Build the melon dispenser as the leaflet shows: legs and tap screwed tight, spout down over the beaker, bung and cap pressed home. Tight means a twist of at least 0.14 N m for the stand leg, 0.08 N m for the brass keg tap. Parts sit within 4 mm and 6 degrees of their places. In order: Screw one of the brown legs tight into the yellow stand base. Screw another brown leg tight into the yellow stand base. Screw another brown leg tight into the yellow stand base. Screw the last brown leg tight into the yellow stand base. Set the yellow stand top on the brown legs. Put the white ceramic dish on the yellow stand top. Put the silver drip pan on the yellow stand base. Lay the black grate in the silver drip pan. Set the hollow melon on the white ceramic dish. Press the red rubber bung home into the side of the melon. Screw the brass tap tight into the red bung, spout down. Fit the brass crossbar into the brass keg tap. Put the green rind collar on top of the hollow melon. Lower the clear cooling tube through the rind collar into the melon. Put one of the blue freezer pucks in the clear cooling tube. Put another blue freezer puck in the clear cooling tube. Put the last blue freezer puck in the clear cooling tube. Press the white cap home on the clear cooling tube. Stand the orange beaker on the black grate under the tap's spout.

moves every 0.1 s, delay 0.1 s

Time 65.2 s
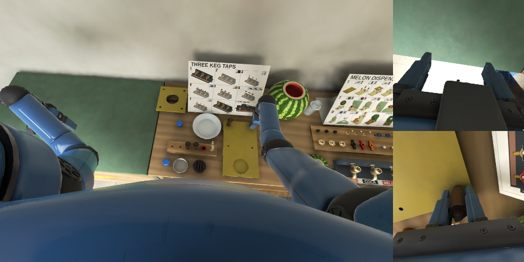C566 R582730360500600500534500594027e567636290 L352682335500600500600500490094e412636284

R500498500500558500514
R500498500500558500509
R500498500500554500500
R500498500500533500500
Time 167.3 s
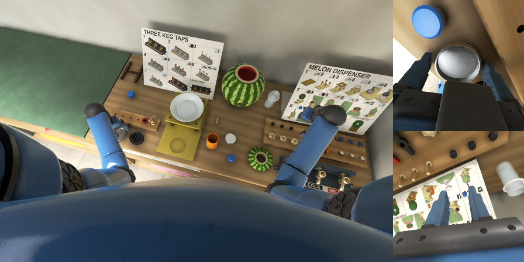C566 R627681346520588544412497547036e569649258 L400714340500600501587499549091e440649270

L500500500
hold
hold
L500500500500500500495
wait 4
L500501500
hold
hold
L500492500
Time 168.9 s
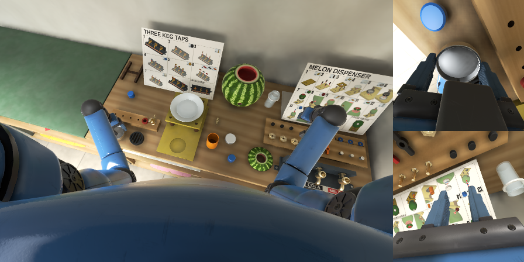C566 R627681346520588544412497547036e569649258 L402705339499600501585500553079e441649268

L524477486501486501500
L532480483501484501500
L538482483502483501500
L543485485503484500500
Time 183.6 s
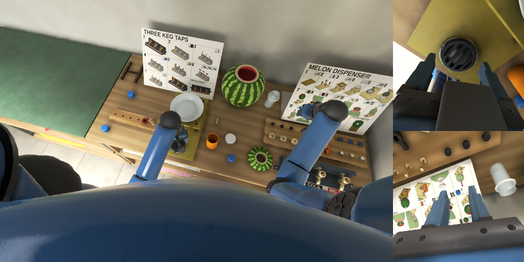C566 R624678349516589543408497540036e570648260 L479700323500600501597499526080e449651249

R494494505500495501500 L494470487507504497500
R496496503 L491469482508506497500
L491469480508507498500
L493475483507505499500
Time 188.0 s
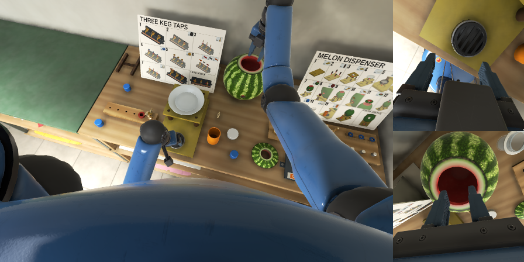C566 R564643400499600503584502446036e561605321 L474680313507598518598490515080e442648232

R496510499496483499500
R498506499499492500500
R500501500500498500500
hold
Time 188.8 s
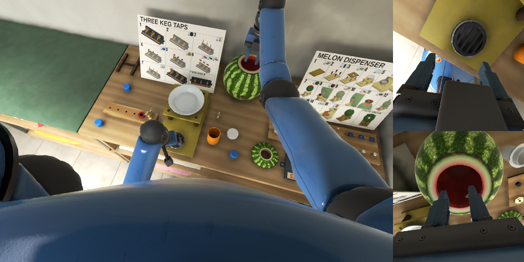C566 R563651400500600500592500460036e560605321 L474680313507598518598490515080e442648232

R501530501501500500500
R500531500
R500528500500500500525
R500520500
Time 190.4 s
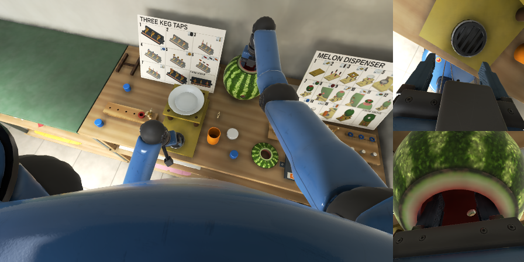C566 R563669400500600500592500460055e560607320 L474680313507598518598490515080e442649232

R499475501
R499467501
R499470499
R500478497501499500500
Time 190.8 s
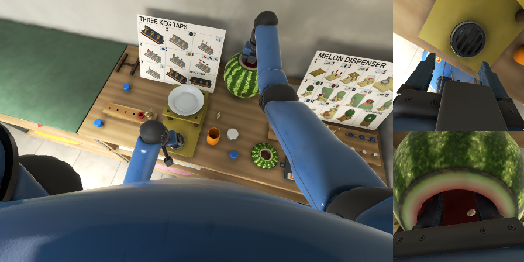C567 R563661399500600500592500460055e560606319 L474680312507598518598490515080e442648231

R500487498501498500500
R501494499
R501499499
R501501499500502500500
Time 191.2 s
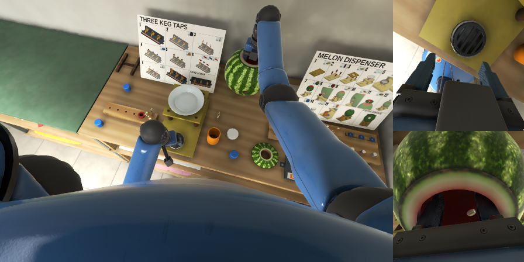C567 R564660399500600500592500462055e560607319 L474680313507598518598490515080e442648232

R500498498
hold
hold
R499492498
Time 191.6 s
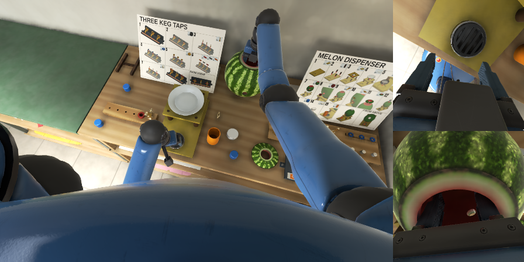C567 R564662399500600500592500460055e560607319 L474680313507598518598490515080e442648232

L499499498
R499491499 L499497498
R499486499e500493500 L499493498e500494500
R499479498e500487500 L500487498e500486500
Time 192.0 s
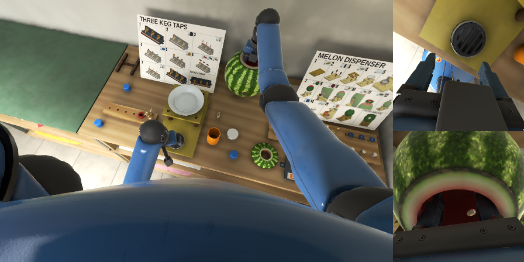C567 R564662399500600500592500460055e560607319 L474679312507598518598490515080e442649231

R499473498e500481500 L500481498e500481500
R499469498e500479500 L499476497e500480501
R500467498e500479501 L499474497e501481502
R500470498e500480501 L499477498e500481502
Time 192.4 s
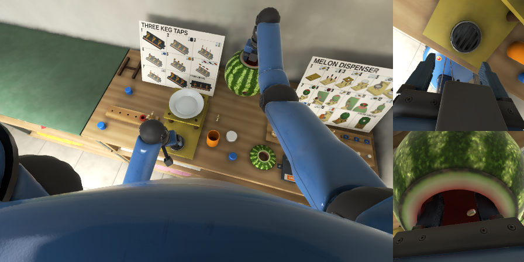C567 R564661399500600500592500460055e560608319 L474678312507598518598490515080e442650232

R499474498e500480500 L499481499e500481500
R499475499e500480500 L499481499e500480500
R499473499e500479500 L500480498e500480500
R499472498e500479500 L500479497e500480500
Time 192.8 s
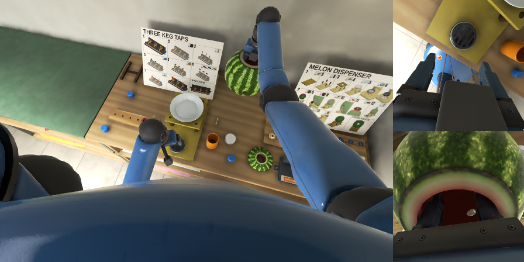C567 R564660399500600500592500460055e560607319 L474678313507598518598490515080e442649232

R499472498e500480500 L499479497e500480500
R499474498e500480500 L499481498e500480500
R500473498e500480500 L499480498e500480500
R500473498e500480500 L499480498e500480500
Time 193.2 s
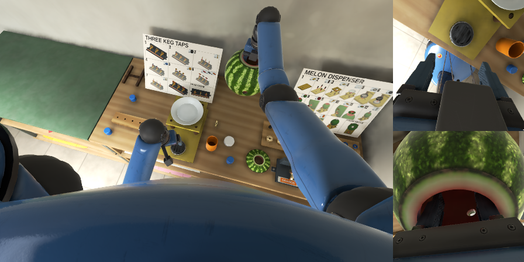C567 R564660399500600500592500460055e560608319 L474678313507598518598490515080e442650232

R499473498e500480500 L499480498e500480500
R499473498e500479500 L500480498e500480500
R499472498e500479501 L500479498e500480500
R499475498e500479500 L499482497e499480499
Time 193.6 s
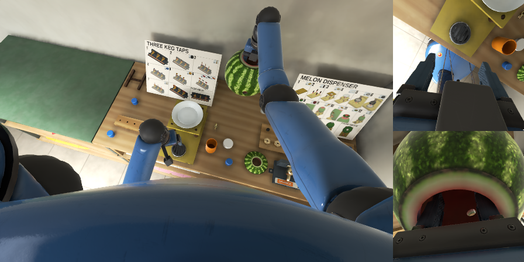C567 R564661399500600500592500460055e560608319 L474678313507598518598490515080e442650232

R499480498e500482500 L499487497e499481497
R499487498e500489500 L499493498e499489498
hold
hold
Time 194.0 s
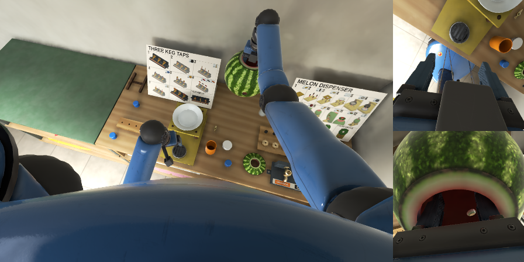C566 R564662399500600500592500460055e560607319 L474680313507598518598490515080e442648232

hold
hold
hold
hold
hold
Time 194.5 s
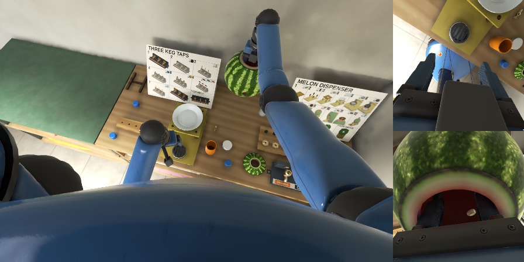C567 R564662399500600500592500460055e560607319 L474680313507598518598490515080e442648231

hold
R489492495
R478493491
R467495486
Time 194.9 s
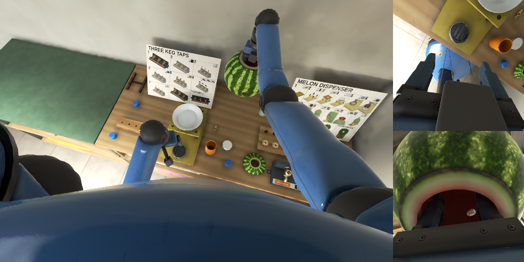C567 R562662399500600500592500460055e559608318 L474680313507598518598490515080e441648231

R461496483
R458496482
R460496482 L499499497
R461497482
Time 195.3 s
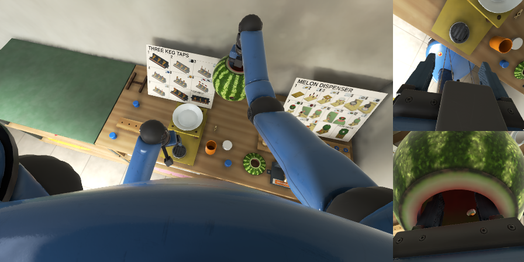C567 R547663393500600500592500460055e552615313 L474680313507598518598490515080e442648232

R462498482500499500500
R462497481
R462496481501499500500
R462496480
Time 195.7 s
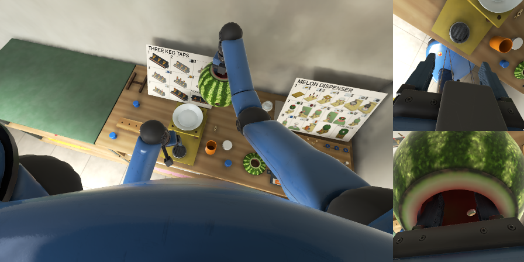C567 R527666384500600500592500460055e542622306 L474680312507598518598490515080e442648231

R462496478500500500500
R462497478500501500500
R463497478500502500500
R464499478500502500500
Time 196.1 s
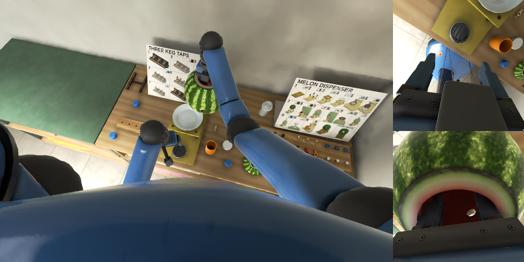C567 R513667377500600501591500459055e537625302 L474680313507598518598490515080e442648232

R465501479500502500500
R466505479
R469507481500501500500
R478507486501502500500
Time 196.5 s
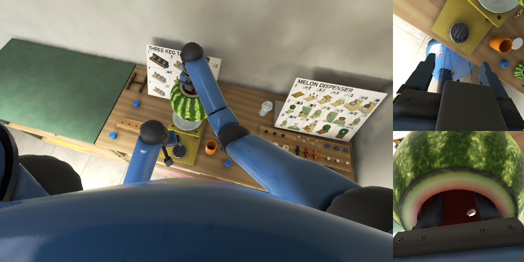C567 R495672367501600500590500456055e529627296 L474680313507598518598490515080e442648232

R488506492
R497501496500500500500
R500496498
hold
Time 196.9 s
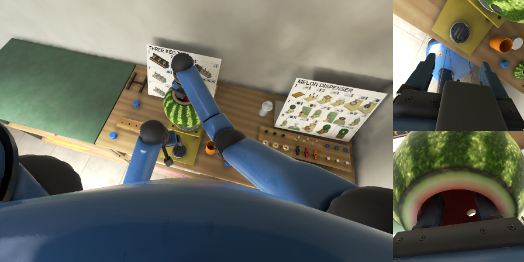C566 R491676364501600501589500454055e529628294 L474680313507598518598490515080e442648232

hold
hold
hold
hold
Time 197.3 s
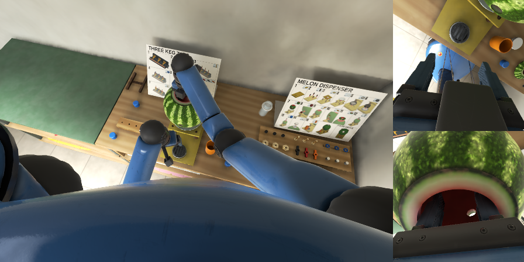C567 R490676364501600500589500454055e528628294 L474680313507598518598490515080e442648232

hold
hold
hold
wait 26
R500501499500501500500
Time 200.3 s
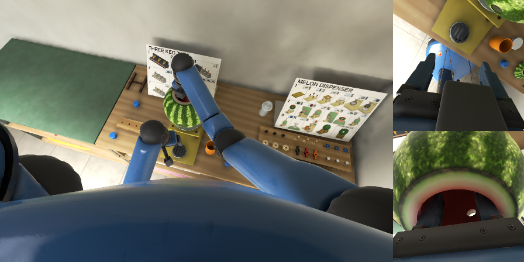C567 R490676364501600500589500454055e528628294 L474680313507598518598490515080e442648232

R500508499
R501510498
R500507499
R500501499
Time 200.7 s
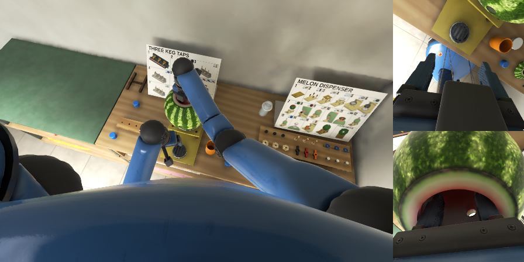C567 R491682365501600500589500454055e528628294 L474680313507598518598490515080e442648232

hold
hold
hold
hold
hold
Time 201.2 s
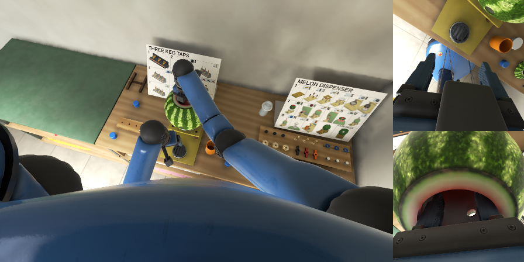C567 R490683365501600500589500454055e528628294 L474680313507598518598490515080e442648232

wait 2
R500496498
R500499498
R500501498
R500500499
hold
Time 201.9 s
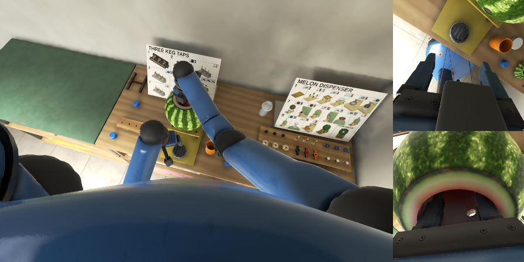C566 R490686365500600500589500454055e528628294 L474680313507598518598490515080e442648232

hold
hold
hold
R500498498501500500490
R500498498501500500490
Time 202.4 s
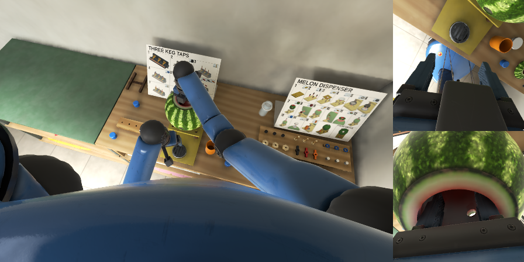C566 R490686365500600500589500454055e529628294 L474680313507598518598490515080e442648232

R500498499501500500490
hold
R501500498500500500491
hold
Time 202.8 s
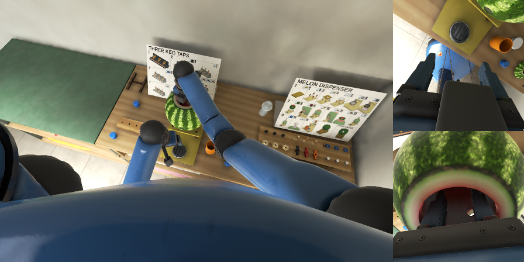C566 R490685365500600501589501454045e529629294 L474680313507598518598490515080e442648232

hold
R500500500
hold
hold
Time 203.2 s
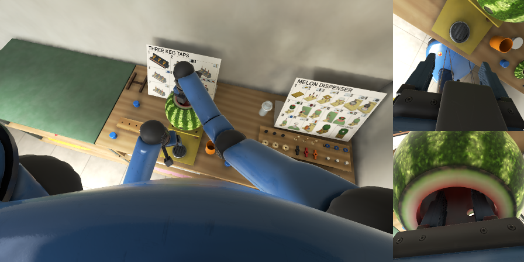C566 R491685365500600501589501454045e529629294 L474680313507598518598490515080e442648232

hold
hold
hold
hold
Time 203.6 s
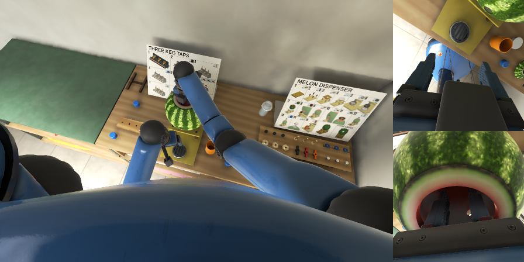C566 R491685365500600501589500454036e529629294 L474680313507598518598490515080e442648232

R500492500 L497501503500496500500
R500484500 L493502507499492500500
R500480500 L488504512499489499500
R500479500 L484506516499485499470
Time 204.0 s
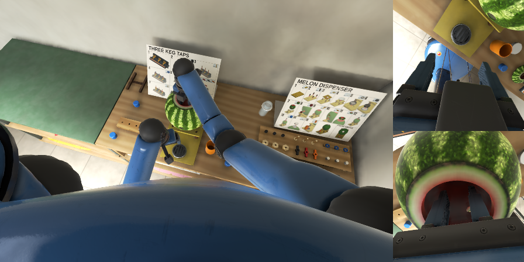C566 R490680365500600501589501454036e529628295 L471681316506598518596489525080e444649234

R500475500 L480509519498483500500
R500471500 L478511522498483500500
R500473500 L476513523498483500500
R500480500 L475514523498483501500
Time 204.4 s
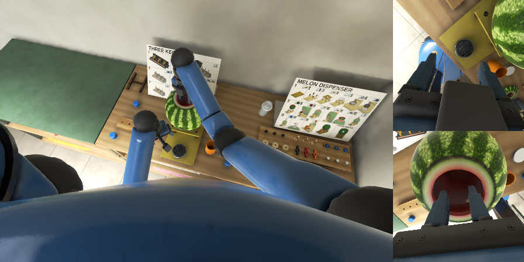C566 R490668365500600501589501454036e528627296 L461686325503599515586490550063e448650241

R500489500 L475514522498483501500
L476514522497483501500
L475516524496483501500
L475518527496484500500
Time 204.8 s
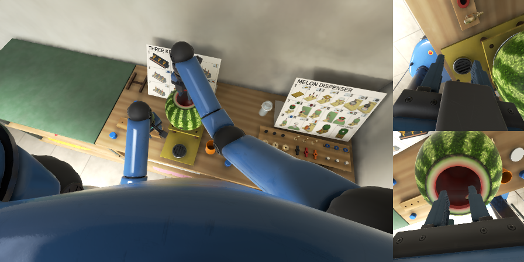C566 R491665365500600501589501454036e528626297 L450693336498599510570494571050e450651252

L475521530495486499500
L475523532495487499500
L476523531496490499500
L479523527497493499500
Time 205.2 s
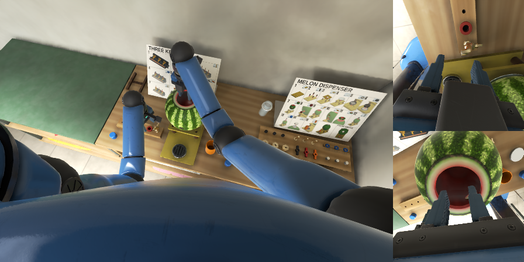C566 R491665365500600501589501454036e528626296 L439703350499600502555499584050e448649269

L486520518499495499500
R500499499 L493516509500497500500
L498508503
hold
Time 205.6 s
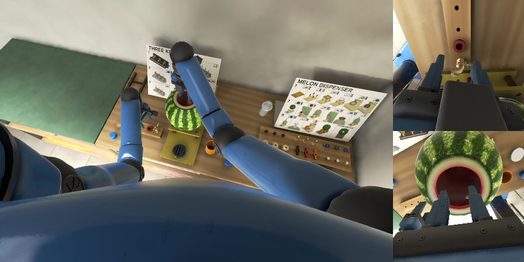C566 R491665365500600501589500454036e528626296 L435710355500600500550500587050e447648276

L501500499
hold
L500500500
hold
L500505501
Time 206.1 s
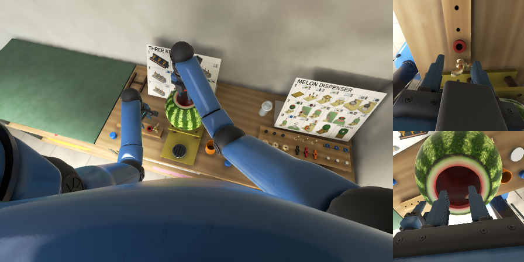C566 R490665365500600501589500454036e527626297 L435711355500600501550500586050e447648276

L500515501499500499500
L501524501
L500529502500501500500
L500530501
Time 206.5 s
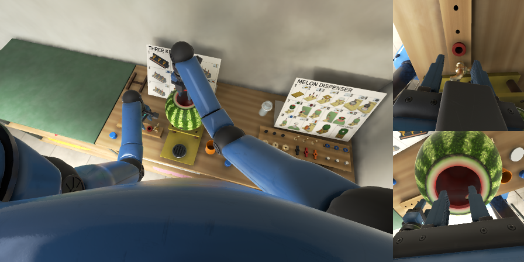C566 R490665365500600501589501454036e527626297 L435717356500600499550500586050e446647278

L500528499
L501523499
L500516500
L500510500
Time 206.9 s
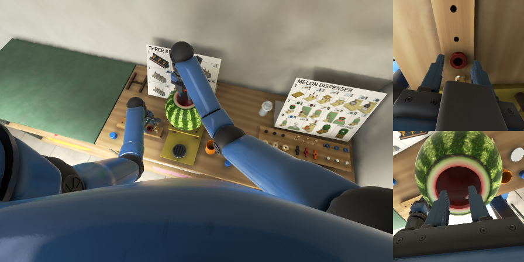C566 R490665365500600501589500454036e528626296 L435730355500600499551500586050e446646280

hold
hold
L500499500500500500477
hold
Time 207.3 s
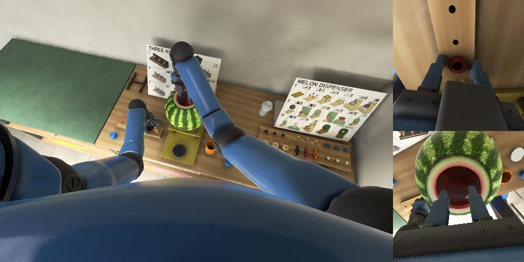C566 R490665365500600501589500454036e528626297 L435732356500600500551500586050e446646281

hold
hold
hold
hold
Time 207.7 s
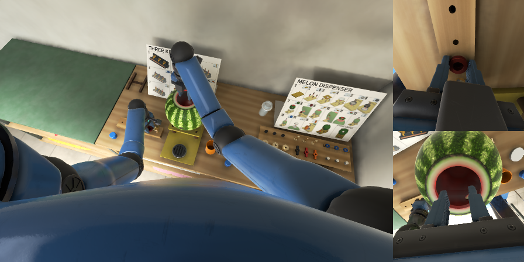C566 R490665365500600501589500454036e527626297 L435732356500600500551500586033e446646282

L500500499500500500494
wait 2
L500492500
L500483500
L499478500501502501500
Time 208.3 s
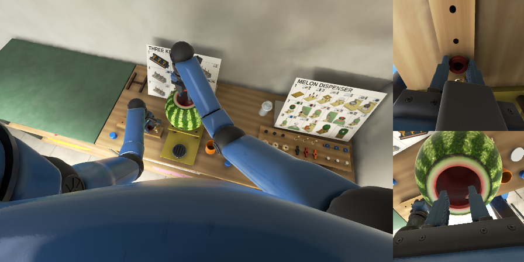C566 R490665365500600501589500454036e528626296 L435728356500600500551500586033e446646280

L497477501502506504500
L493480504504513512500
L489485505505518519500
L486486504506521524500
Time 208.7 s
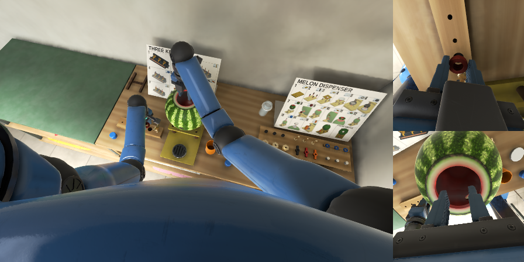C566 R491665365500600501589500454036e528626297 L433721357488599505563504578033e447648276

L484486501505523528500
L484486496503523530500
L485486492502523531500
L488486487500523531500
